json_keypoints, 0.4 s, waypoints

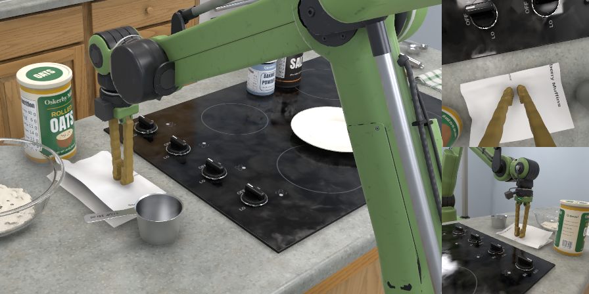R 784 -15 24, -2 -1 -100, -100 -2 2, 8. Camera -144 594 732, 63 -59 -50, -66 -75 5
{"arm": {"points": [786.4, -14.3, 144.1, 798.4, -15.0, 23.9, 770.6, -15.6, 24.3]}}

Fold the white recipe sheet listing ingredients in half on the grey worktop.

{"arm": {"points": [783.4, -14.4, 132.1, 804.9, -14.9, 11.7, 757.9, -15.9, 12.5]}}
